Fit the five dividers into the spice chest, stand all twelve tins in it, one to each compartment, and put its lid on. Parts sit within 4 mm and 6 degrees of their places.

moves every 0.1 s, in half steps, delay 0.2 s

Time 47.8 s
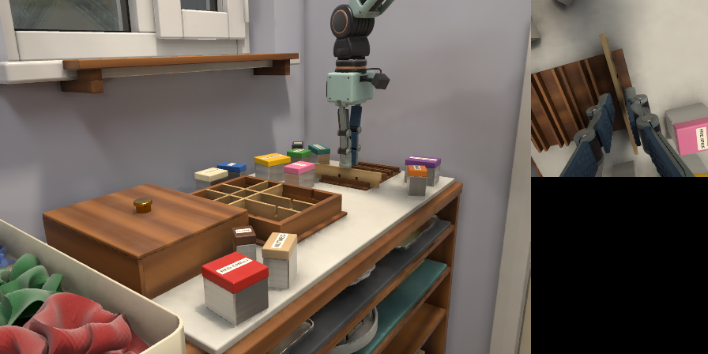C516 R543559482500600500436500424017e583440420

R500508500
R500506500
hold
hold
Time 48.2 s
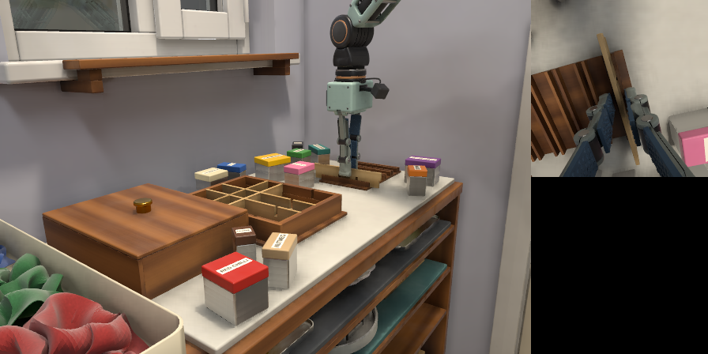C516 R542562482500600500436500424017e582441421

R500498500500500500483
hold
hold
hold
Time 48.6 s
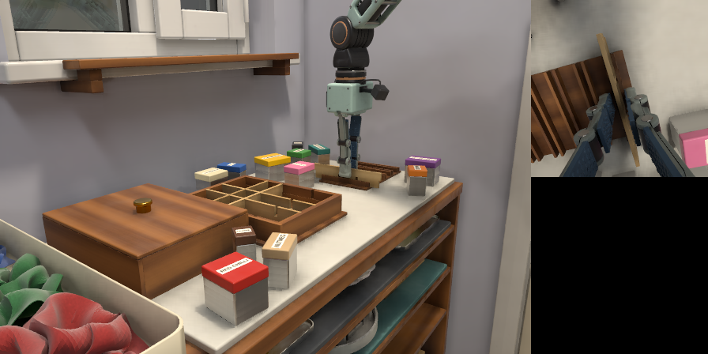C516 R542562482500600500436500424012e582441421

hold
hold
hold
hold
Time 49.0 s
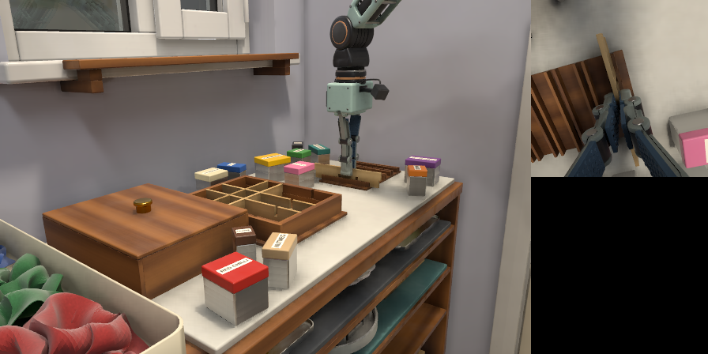C516 R542562482500600500436500424004e582441421

R500486500
R498470498
R490446485500504500500
R479430467500512500500
R465436445500530500500
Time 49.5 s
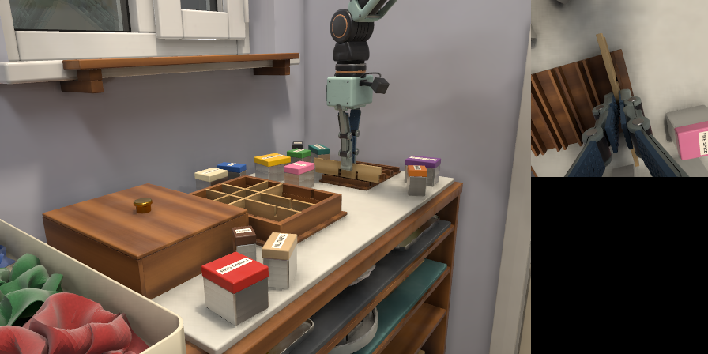C516 R542556481500600500435500424004e583438418

R455458428500548500500
R450478425498558498500
R450488425498562498500
R451496427498564500500
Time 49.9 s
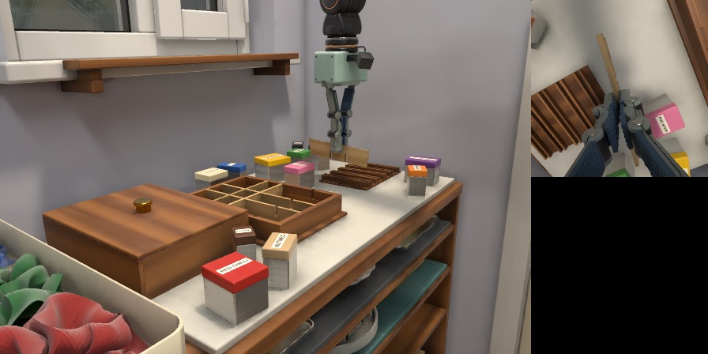C516 R532545467500600500414500449004e580431406

R453498428500566500500
R455498432500566500500
R455500432498564500500
R453500430498564500500
